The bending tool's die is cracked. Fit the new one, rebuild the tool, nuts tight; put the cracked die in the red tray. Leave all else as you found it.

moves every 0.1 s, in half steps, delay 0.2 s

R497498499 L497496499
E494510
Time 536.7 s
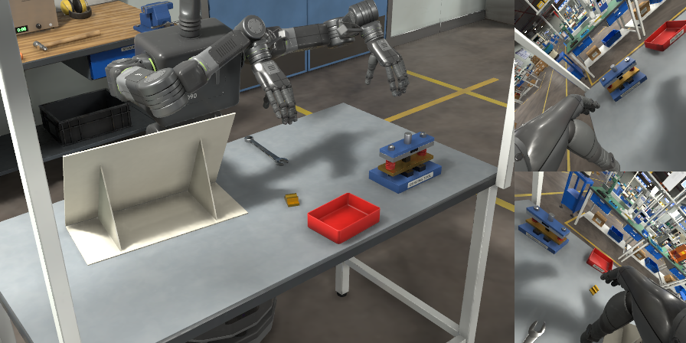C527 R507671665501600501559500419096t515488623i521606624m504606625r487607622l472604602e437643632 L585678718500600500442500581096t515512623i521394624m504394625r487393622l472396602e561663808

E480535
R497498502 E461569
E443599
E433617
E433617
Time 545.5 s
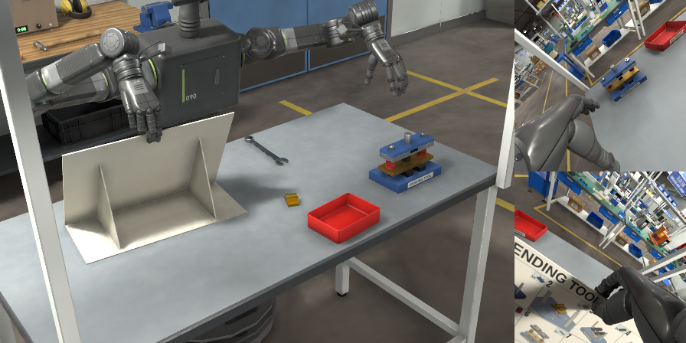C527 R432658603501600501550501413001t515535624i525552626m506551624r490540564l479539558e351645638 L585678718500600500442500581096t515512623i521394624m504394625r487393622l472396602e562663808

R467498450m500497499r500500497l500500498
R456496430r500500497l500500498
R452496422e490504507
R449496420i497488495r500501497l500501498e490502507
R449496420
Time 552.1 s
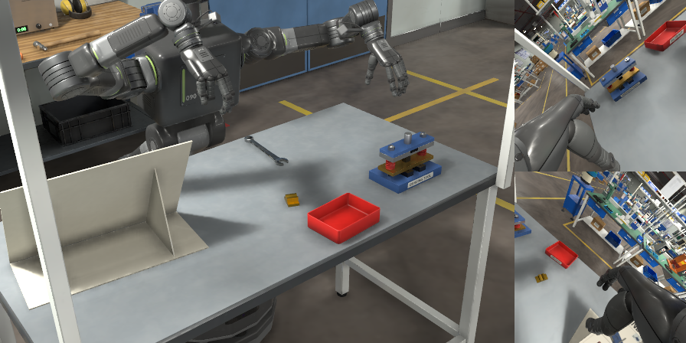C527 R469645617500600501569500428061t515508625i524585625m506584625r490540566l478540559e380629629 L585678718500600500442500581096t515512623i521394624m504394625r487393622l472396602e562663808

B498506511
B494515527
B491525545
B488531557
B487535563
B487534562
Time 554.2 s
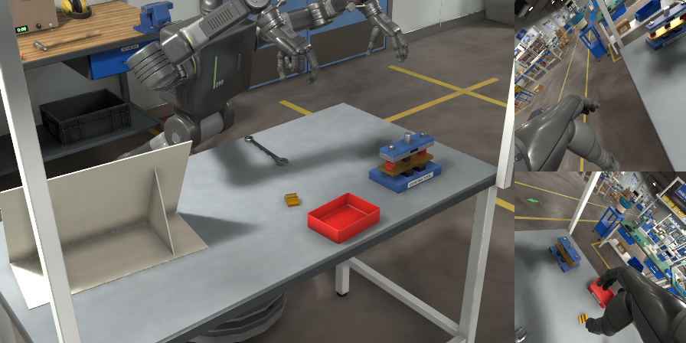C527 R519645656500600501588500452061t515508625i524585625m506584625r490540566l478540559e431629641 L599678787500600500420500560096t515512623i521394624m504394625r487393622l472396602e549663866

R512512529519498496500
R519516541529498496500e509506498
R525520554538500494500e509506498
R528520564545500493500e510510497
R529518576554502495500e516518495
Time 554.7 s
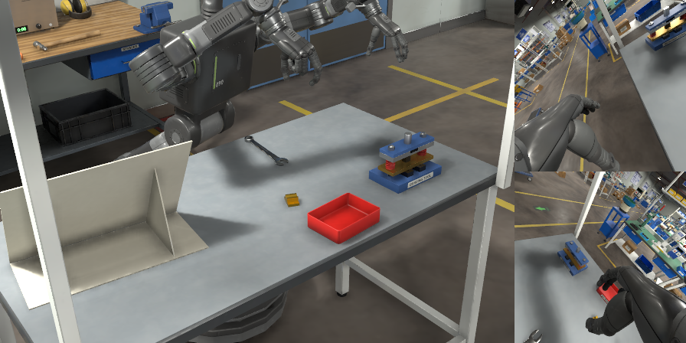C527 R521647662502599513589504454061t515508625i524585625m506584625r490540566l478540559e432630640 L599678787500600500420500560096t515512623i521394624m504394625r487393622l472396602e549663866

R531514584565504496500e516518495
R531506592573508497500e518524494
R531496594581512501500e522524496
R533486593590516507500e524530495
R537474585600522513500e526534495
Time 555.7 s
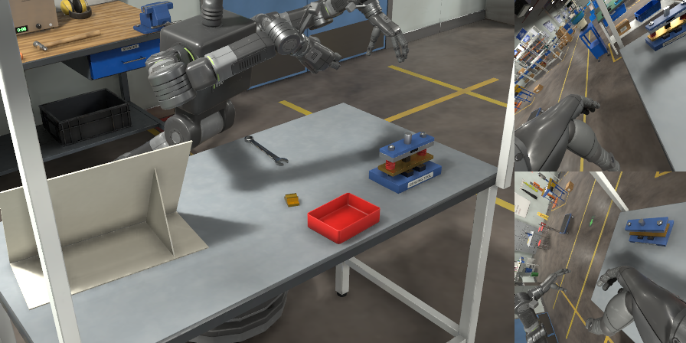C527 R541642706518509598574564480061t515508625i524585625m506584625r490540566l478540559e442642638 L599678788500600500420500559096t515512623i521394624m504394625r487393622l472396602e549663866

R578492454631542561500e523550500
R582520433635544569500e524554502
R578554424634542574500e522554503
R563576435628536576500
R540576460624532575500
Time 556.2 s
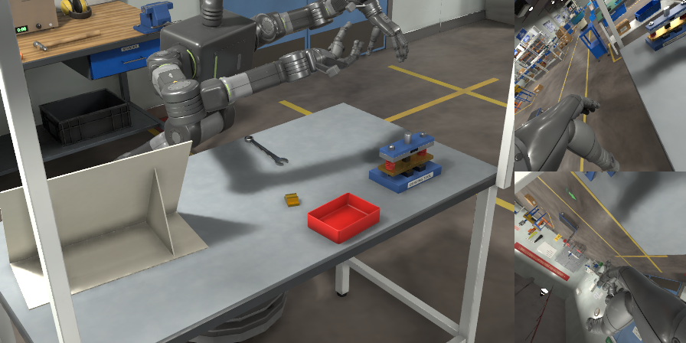C527 R562634699563439547540578548061t515508625i524585625m506584625r490540566l478540559e449654638 L599678788500600500420500560096t515512623i521394624m504394625r487393622l472396602e549663866

R514550482612530566500
R497510490594532552500
R483482488574536539500
R474478489565536533500
R466484491561536531500
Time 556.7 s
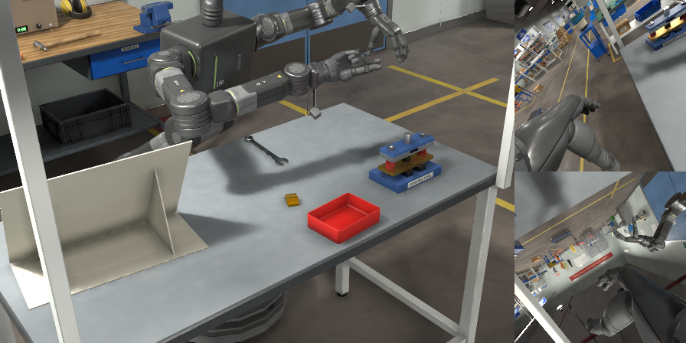C527 R573649685594480474530520593061t515508625i524585625m506584625r490540566l478540559e452660639 L599678788500600500420500560096t515512623i521394624m504394625r487393622l472396602e549663866

R463494488560536533500
R465504474564540535500
R472516456572546536500
R475526446578550537500
R471534452576548538500e518506507
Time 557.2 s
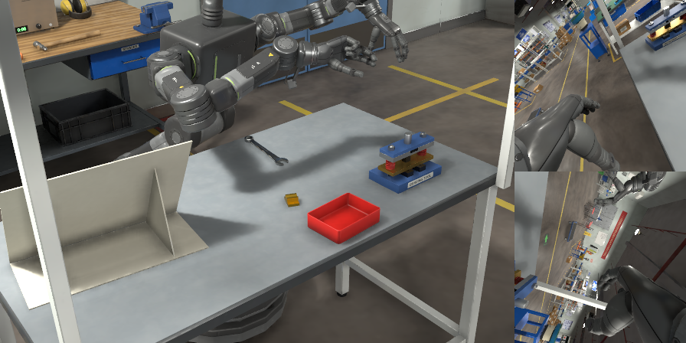C527 R565649681580530448559483579061t515508625i524585625m506584625r490540566l478540559e454657640 L599678788500600500420500560096t515512623i521394624m504394625r487393622l472396602e549663866

R465532464570546537500e516510505
R460530477566544535500e518510507
R459524486558540534500e515508506
R457522493551534531500e512506506
R458518497546530531500e511506504
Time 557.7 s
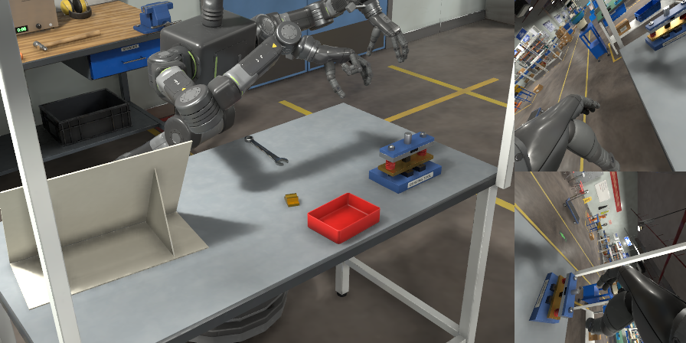C527 R556659671540582460591471531061t515508625i524585625m506584625r490540566l478540559e457658641 L599678787500600500420500560096t515512623i521394624m504394625r487393622l472396602e549663866

R460514500540526527500e510506503
R465508504532522523500e511504504
R469504506526518521500e508504504
R474502505520512517500e508502504
R478502504514508512500e504502502
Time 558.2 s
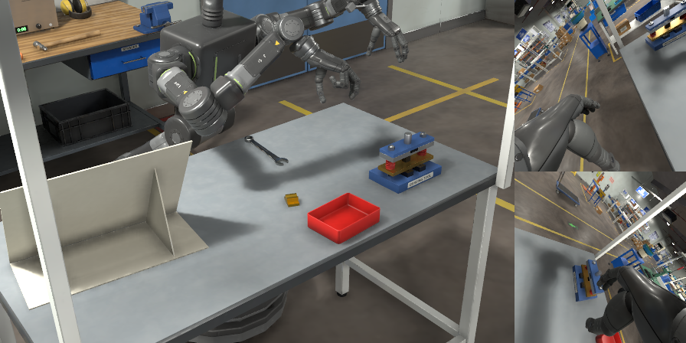C527 R545665671510599489599489498061t515508625i524585625m506584625r490540566l478540559e459660642 L599678787500600500420500560096t515512623i521394624m504394625r487393622l472396602e549663866

R486500501509506508500e503502500
R492498499
hold
R496496501500500500500
hold
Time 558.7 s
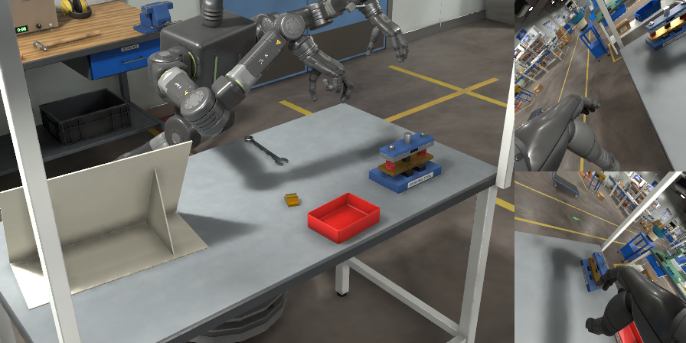C527 R541666673500600501599500490061t515508625i524585625m506584625r490540566l478540559e460661642 L599678788500600500420500560096t515512623i521394624m504394625r487393622l472396602e549663866

R497498500
hold
Li499500500m500507500r500502500
R497498500 Li497500500m500533494r500520501l501508504
Li495500500m501555473r501551487l503537506
Lm502549457r502561457l507560486
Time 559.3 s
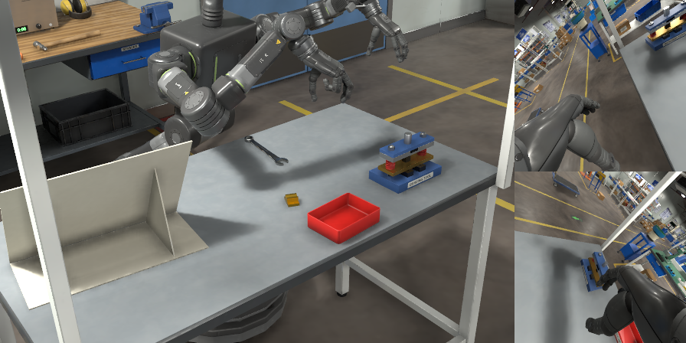C527 R541666673500600501599500490061t515508625i524585625m506584625r490540566l478540559e460660642 L599678788500600500420500560096t515512623i520394624m504400625r487395622l472396602e549663866

Li497500500m502525462r502539448l506551460
Lr502513465l507523456
Lm500502493r501501486l501504476
Lm500500495r500500495l500500492
Rt500501500 Lm500500496l500501497
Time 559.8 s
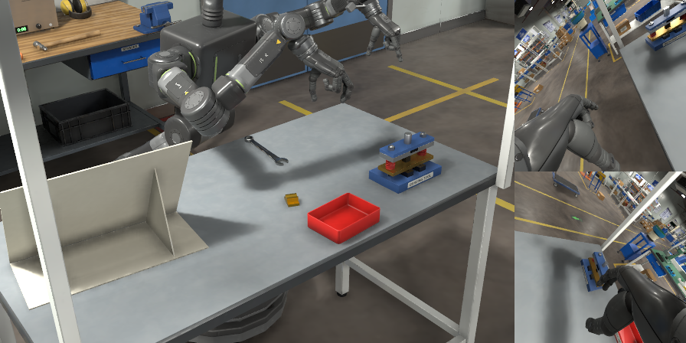C527 R541666673500600501599500490061t515508625i524585625m506584625r490540566l478540559e460660642 L599678788500600500420500559072t515512623i515395624m506456579r490460570l479462566e549663866

Rt500498500i499503501m500495499 Ll500500498
Rt500492500i497510501m499479490 Ll500500498
Rt500484500i494516500m499466472
Rt500483498i494515498m500469458
Rt500488498i495509498m502483467 Ll500499499
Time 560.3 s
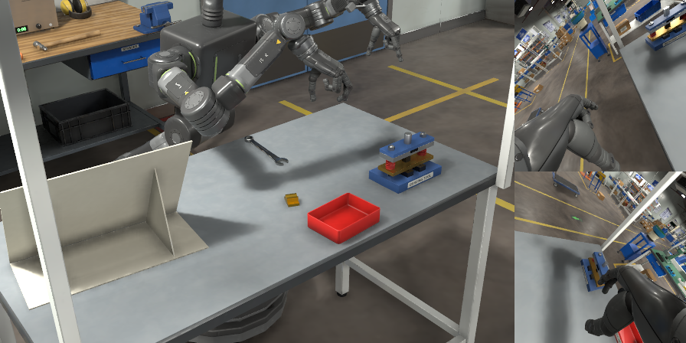C527 R541666673500600501599500490062t515503625i521593626m505568618r490540566l478540559e460660642 L599678788500600500420500560072t515512623i515395624m506456574r490460566l479462561e549663866

hold
Rm500498493
Rm500500495
hold
hold
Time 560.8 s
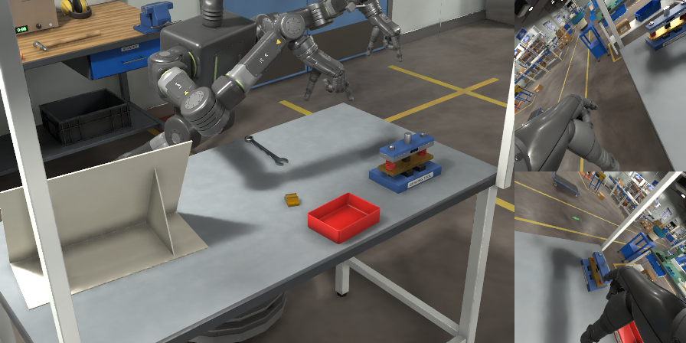C527 R541666673500600501599500490071t515488623i515605624m506543577r490540566l478540559e460660642 L599678788500600500420500560072t515512623i515395624m506457574r490460566l478461560e549663866

R513506488505512496500t500504501i499490501 L500500473498502501500t500496501i500509501
R531516474510522493500t500510501 L502504443495504504500t500490501i500514501
R542524466511528492500t500513501i500492501 L505504424494506505500t500488501i500508501
R550528457514534489500t500506500i500494500 L508504411494506505500t500494500i500505500e555544413
R567536447521546484500t500505500 L509504386492508506500t500495500
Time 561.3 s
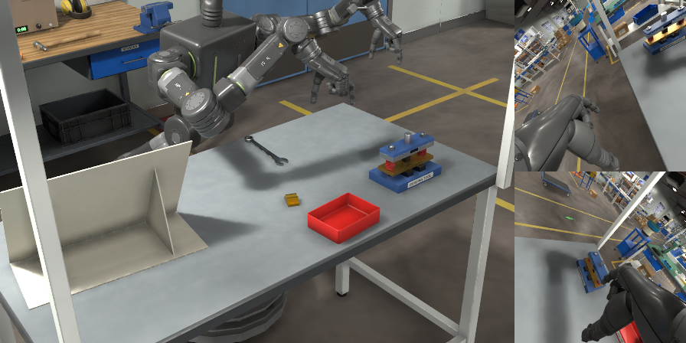C527 R545668670503600505598498480059t515495624i515596625m506544575r490540566l478540559e461662642 L599679780498600498421500561058t515505624i515407625m506457574r490460566l478461560e554671860

R585546436524558482500t500504501i500495501m500500499 L512506363490510507500t500496500i500505500
R594554429526562481500t500503500i501500500 L513508355489510508500t500498500i500501500
R592554433526560481500t500501500i500501500 L513508355489510508500t500499500i500499500
R584550442523556480500 L512506356489510508500
R565538456516544485500m500500501e538514527 L510504354488510507500
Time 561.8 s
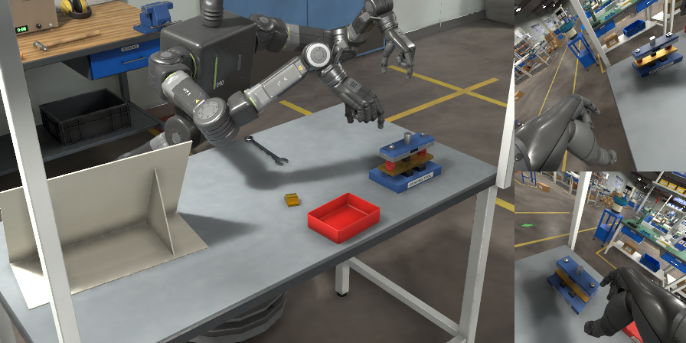C527 R566679655521596519579495439048t515503625i515590626m506544574r490540566l478540559e467669646 L603681749490599491426499567049t515498624i515411625m506457574r490460566l478461560e568681831

R533518478508524491500 L513508355488510507500
L514510356486510508500
L513510358486510508500
R496498501 L511508359488508507500
L512508360488508507500
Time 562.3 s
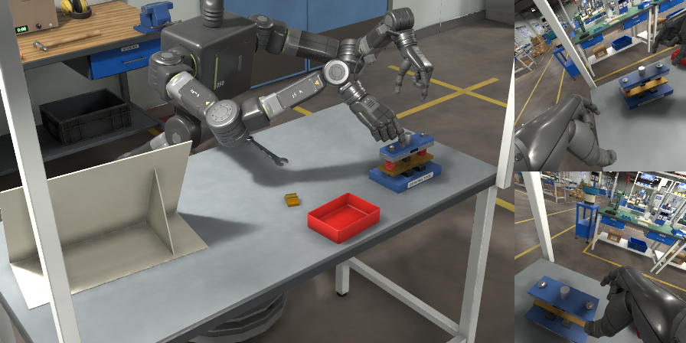C527 R577686648534592522561496421049t515503625i515591625m506544575r490540566l478540559e473672651 L606683711481597483433500574050t515498624i515409625m506457574r490460566l478461560e572681800

L513510368488508507500
L510510380488508507500
L505508396489506506500
L502506433
L502504469496500501500
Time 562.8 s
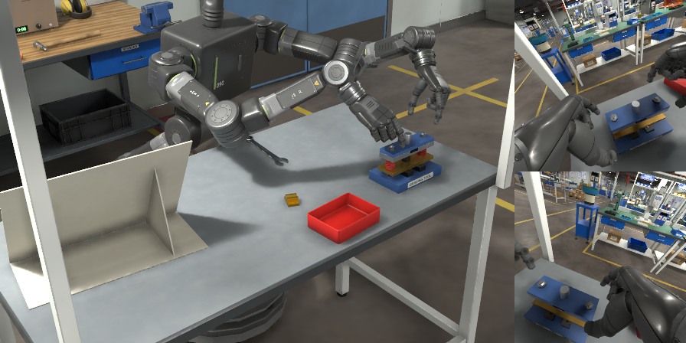C527 R577686648534592522561496421049t515503625i515591625m506544575r490540566l478540559e473673651 L608686678472593477439501579050t515498624i515409625m506457574r490460566l478461560e566672771

hold
hold
hold
hold
hold
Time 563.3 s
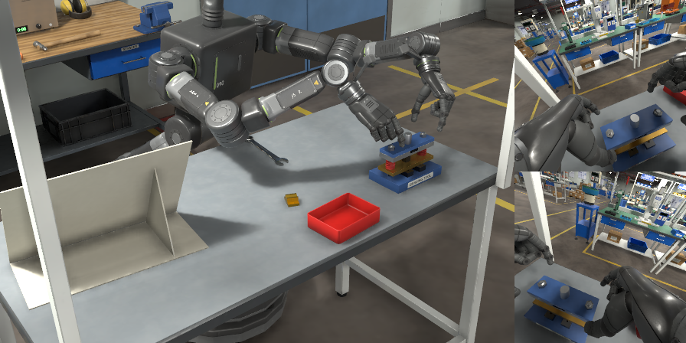C527 R577686648534592522561496421049t515503625i515591625m506544575r490540566l478540559e473673651 L608687671471592475440503580050t515498624i515409625m506457574r490460566l478461560e562666762

hold
hold
R501496504 L496496505
L495494506
L496496505
L498498504
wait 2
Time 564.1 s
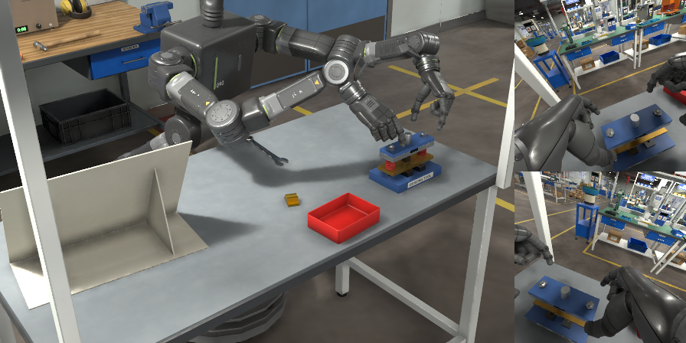C527 R577686648534592522561496421049t515503625i515591625m506544575r490540566l478540559e474672651 L608686671471592475440503580050t515498624i515409625m506457574r490460566l478461560e563666762

R503518508 L493516500
R508538514500502500500 L489536496
R512550516 L488548494
R514542515 L488542494
R510534513 L488534497
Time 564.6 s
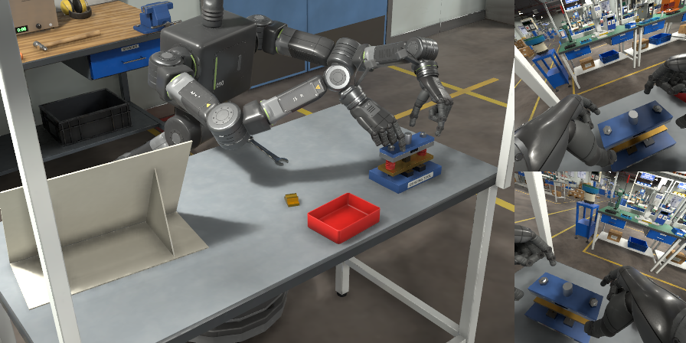C527 R579691650534592521560496420049t515503625i515591625m506544575r490540566l478540559e474675652 L607691670471592475440503580050t515498624i515409625m506457574r490460566l478461560e562669763

R504526509 L490526500
R502514506 L493512500
R500504503 L496504501
hold
hold
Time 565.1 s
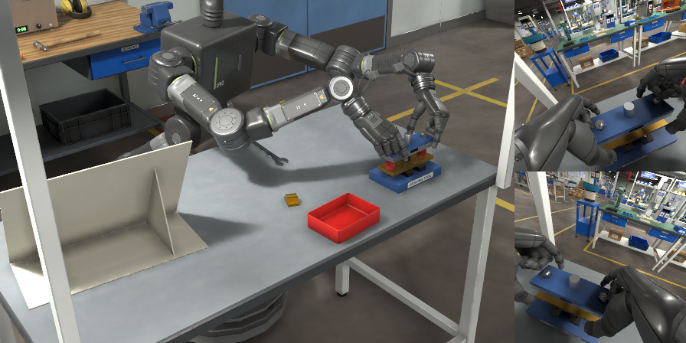C527 R581698652534592521560496420049t515503625i515591625m506544575r490540566l478540559e475679654 L606698669471592475440503580050t515498624i515409625m506457574r490460566l478461560e562675763

hold
R496498501t500505500i500495500 L497498502498502501500t500494500i500506500
R494500499t500510500i500489500 Lt500488500i500512500
Rt500511500i500488500 Lt500488500i500513500
Rt500505500i500499500 Lt500498500i500503500
Rt500506499i501493499m500500499r500500499l501500499 Lt500489499i501512499m500500498r500499498l501500498
Rt500499500i500497500r500500501l501500500 Lt500498500i500503500m500500501r500499500l501500500
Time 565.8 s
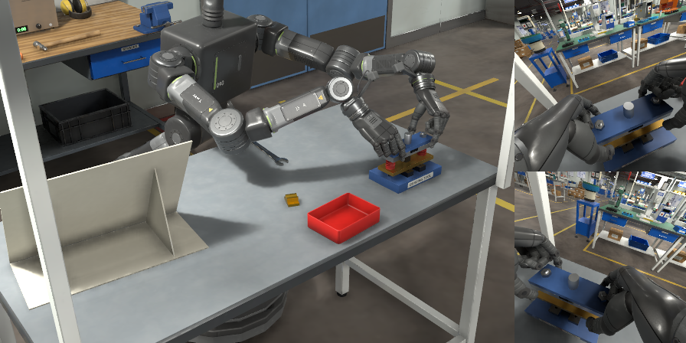C527 R580699652534592521560496420035t515512625i515581625m506544575r490540566l478540559e474679653 L605699669470592474440503580034t515487624i515420625m506457574r490460566l478461560e562675763

Rt500503500i500496500 Lt500497500m500500501
Rt501507499i501491499r500500499l501500500 Lt500496499i500507499m500500499r500500499l501500500
Rt501518497i502481497m500500497r500500497l501500497 Lt500489498i501514498m500500497r500500497l501500497
Rt501517497i502480497 Lt501487498i502517497m500500497
Rt500510499i501487499m500500497r500500497 L497496502t501488499i502516498m500500497r500500497
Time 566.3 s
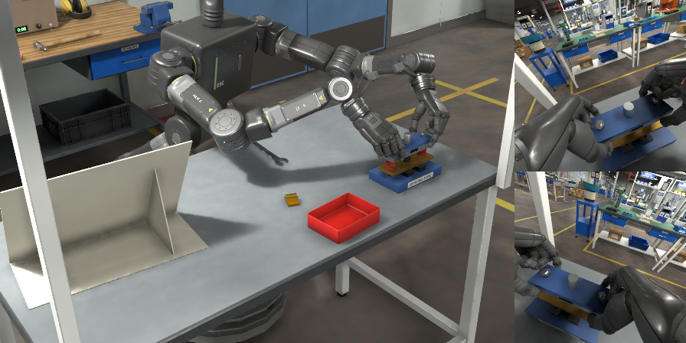C527 R580698652534592521560496420029t515517624i515579625m506544574r490540566l478539559e474679653 L605699669470592474440503580030t515483624i515421625m506456574r490460566l478461560e562675763

Rt500508499i501488499m500500497r499500497l501500498 Lm500500497r500500497l501499498
Rt500507499i501490499m500500497l501500498 Lt500489499i501515498m500500497l501499498
R497496502500496500500t500505499i500492499m500500497r500500497l501501498 L494496505499496498500t500490499i501513499m500500497r500500497l501499498
R495496504500490500500t500504499i500493499m500500497r500500497l500501498 L487496512499490498500t500491499i501512499m500500497r499500497l500499498
R494496505500484500500t500503500i501493499m500500497l500501498 L480496517500484500500t501492499m500500497l500499498e510526530
